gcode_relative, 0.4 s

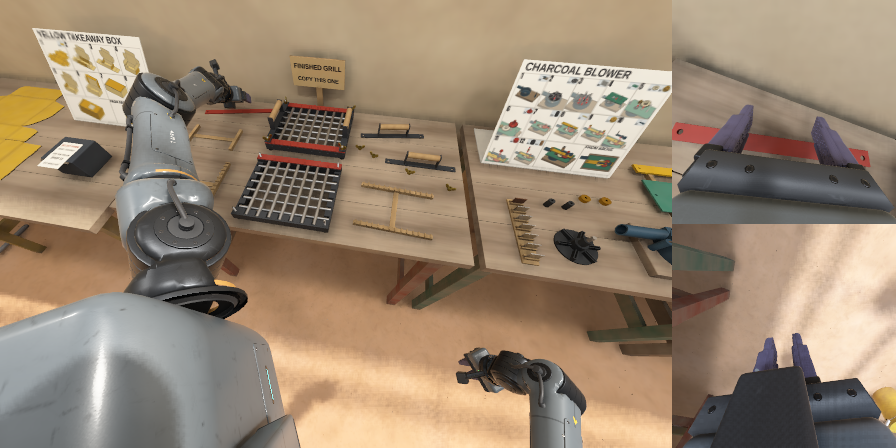R 554 -129 575, 0 -1 -100, 0 -100 1, 24. L 149 1060 862, 26 72 -64, 94 -34 0, 80. Base. Head 68 60. Camera 185 62 1410, 19 46 -87, 93 -37 0

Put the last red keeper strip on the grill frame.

T2 G91 G1 X0.4 Y0.0 Z-3.4
